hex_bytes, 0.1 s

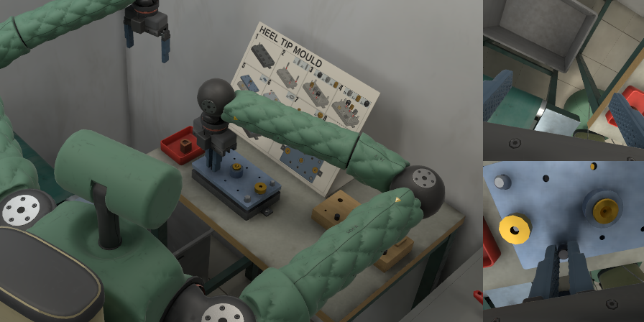R 0 1211 1352, 0 100 0, 69 0 -73, 12. L -193 1100 1683, 0 100 0, 84 0 -54, 110. Camera 1283, 4 66 75, 100 -6 0

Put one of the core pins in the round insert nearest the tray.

7FD7FF817800800800FFD800800800800800800000
